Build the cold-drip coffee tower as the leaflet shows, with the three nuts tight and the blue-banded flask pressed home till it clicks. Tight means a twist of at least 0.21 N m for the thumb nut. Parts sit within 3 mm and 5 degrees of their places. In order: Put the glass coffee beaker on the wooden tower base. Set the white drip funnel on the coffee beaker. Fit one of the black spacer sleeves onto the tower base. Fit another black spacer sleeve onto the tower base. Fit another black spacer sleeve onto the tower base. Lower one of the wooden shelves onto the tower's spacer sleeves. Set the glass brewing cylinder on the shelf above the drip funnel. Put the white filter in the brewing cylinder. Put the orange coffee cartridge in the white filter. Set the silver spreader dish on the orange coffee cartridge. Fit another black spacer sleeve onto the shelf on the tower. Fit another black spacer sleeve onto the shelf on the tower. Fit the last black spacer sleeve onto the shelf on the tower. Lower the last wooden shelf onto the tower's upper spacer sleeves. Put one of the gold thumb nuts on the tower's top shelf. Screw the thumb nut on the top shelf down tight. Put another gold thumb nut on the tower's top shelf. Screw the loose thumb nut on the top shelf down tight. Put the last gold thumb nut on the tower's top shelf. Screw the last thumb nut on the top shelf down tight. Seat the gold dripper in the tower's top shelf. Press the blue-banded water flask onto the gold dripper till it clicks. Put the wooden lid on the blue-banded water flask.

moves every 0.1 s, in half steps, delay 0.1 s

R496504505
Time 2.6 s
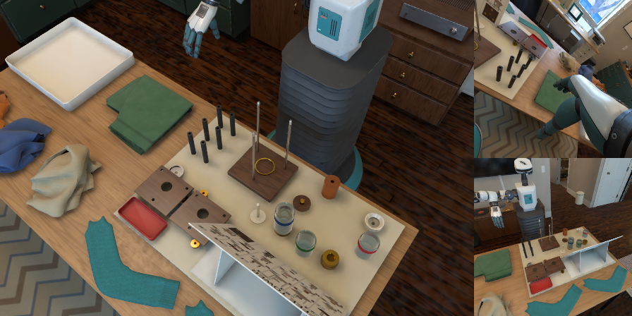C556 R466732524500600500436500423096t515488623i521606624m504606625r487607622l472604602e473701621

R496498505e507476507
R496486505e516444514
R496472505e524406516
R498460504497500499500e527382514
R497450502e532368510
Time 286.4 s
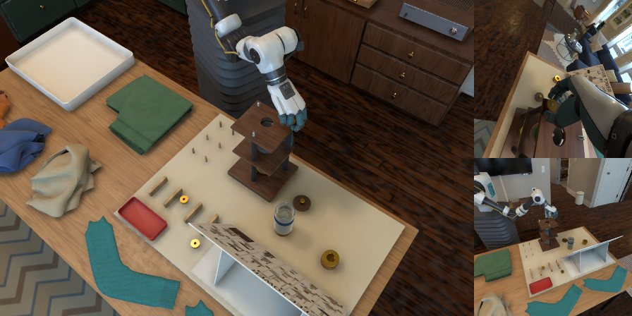C556 R531728436501600501559500419027t515526624i523568625m506567625r490540566l478538559e494726515

Ri500496500m500495500
R500500504t500498500i500496500m500500499
R500500504500508500500i500496500m500501499
R500500504500534500500t500501500i500499500m500497499
R500500504500560500500t501513497i499495498m499491498r500500498l500500498
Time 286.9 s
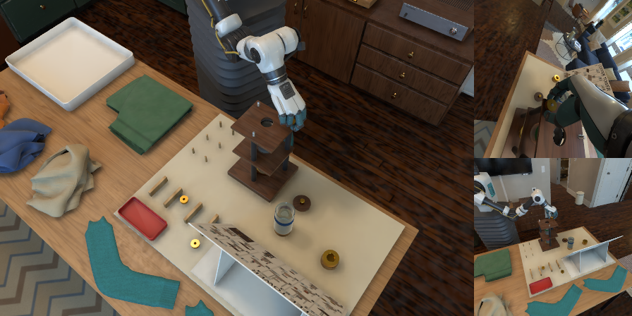C556 R531728436501600501555500416025t515525624i524563626m506566625r490540566l479539560e494726516

R500500504500570502500t502524493i498490496m499486495r500500497l500500497
R498502504500562502500t503530489i497486495m499482493
R498500504500538502500t504528490m499482492r500500497l501500497
Rt506527490m499482492r500500497
R496500502m499481492l501501498
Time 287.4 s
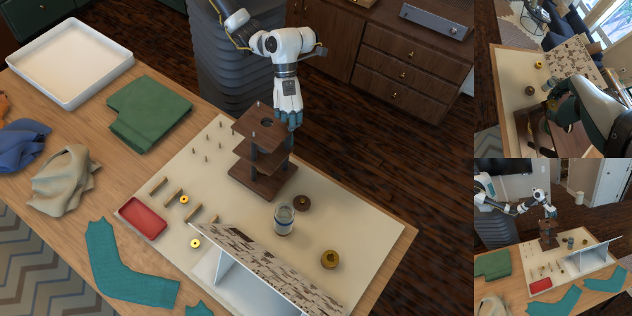C556 R532728436501600501511500401019t511530623i523562625m506565626r490540562l479539556e502724521

Rt508527489r500500497l500500498
Ri498487495l500500498
hold
Rt508527490m500481491r500501498l500501498
hold
R496500502500508500500
R496500502500528500500t508527489r500501499l500501499
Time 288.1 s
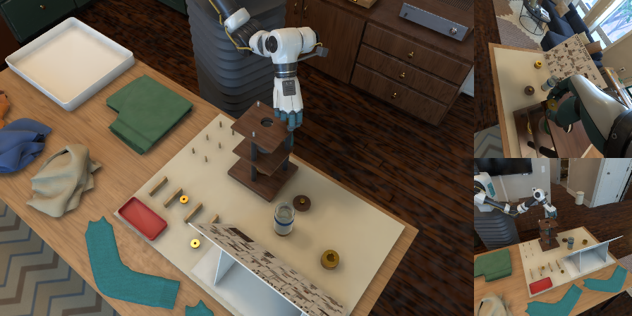C556 R531728436501600501510500401018t512530623i524562625m506565626r490541558l479541552e502724521

R496500502500540500500
R498500504500530500500
Rt510527489r500501499l500501499
hold
hold
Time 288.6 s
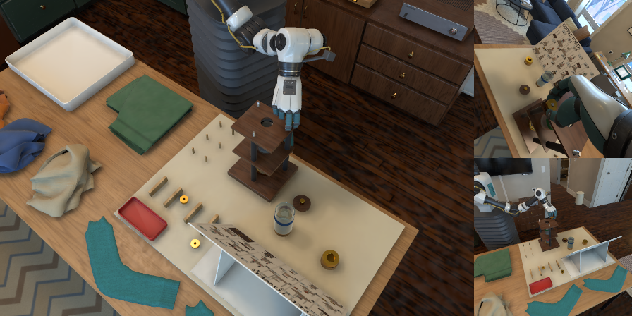C556 R531728436502600500490500401018t512530623i524562625m506565626r490542556l478542551e505722522

hold
R496500502502522502500
R498500504502540502500
R498500504500532500500t511527489i497486495r499501500
R498500504500514500500
hold
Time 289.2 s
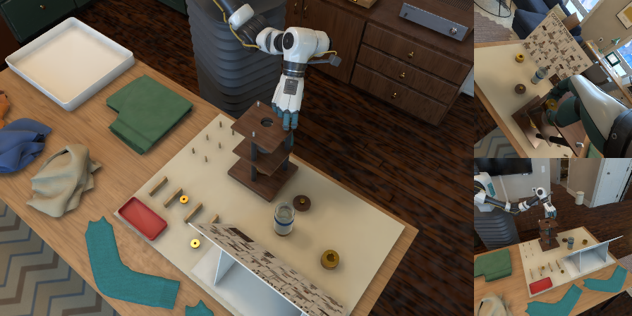C556 R531728436501600500472501404018t512530623i524562625m506565626r490542556l478542551e507720522

hold
hold
R500500504500500500500t512528489
hold
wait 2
Rt508517495i498491497m500488495
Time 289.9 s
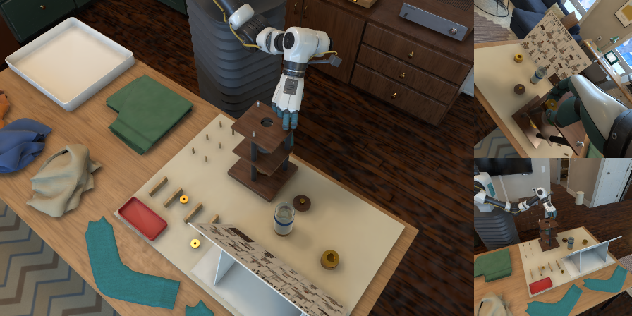C556 R531728436501600500472500404019t512530623i525562625m506565626r490543556l478542551e507720522

Rt501503499i500499499m500498499
Rt500498500i500502500m500502500
Rt500496500i500504500m500504500
Rt501494500i500506500m500506499r500499501l500499501
Rt502494500i499507500r500498504l501498504
Rt502497501m500502500r500499503l500499503
Rt502499501i499502501r500499507l501498505
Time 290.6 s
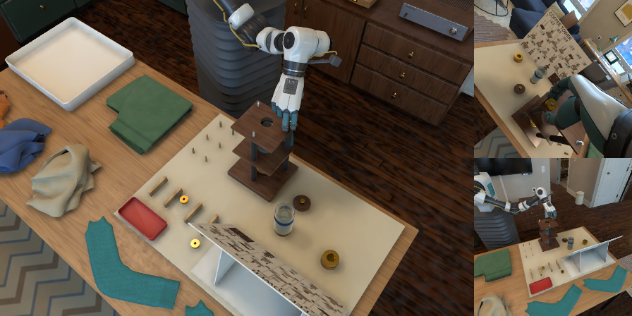C556 R531728436501600500471501404033t513523623i525570625m506572625r490541559l478541553e507720522

Rl500500503
Rt501500500m500499500l500500503
Rr500500502l500500502
Rr500500502
hold
R498492502l501500501
R494470500
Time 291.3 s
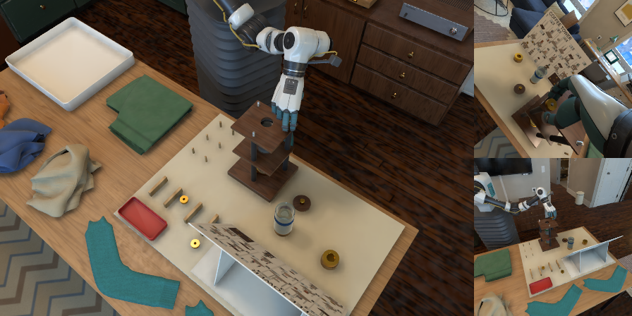C556 R531728436501600500471501404033t514523624i524571626m506571626r490541566l478540558e507720522

R486454490i499501500m500501500
R470458472500496502500l500499501
R449472453500494504500t501499500
R429482443500494502500
R415494445502494500500t500498500i500501500m500501500
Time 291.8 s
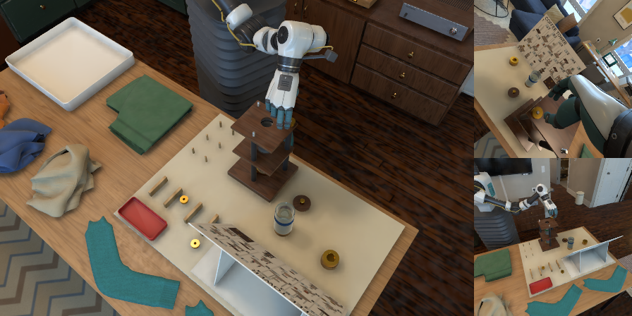C556 R525719430500600501473500404034t515522624i523571626m506572626r490541566l478539560e504715514

R399506451504494498500t500499500
R397520460504492496500t500499500i500502500m500502500
R396532468504494496500t500499500
R404540479504494496500
R408554489504494496500
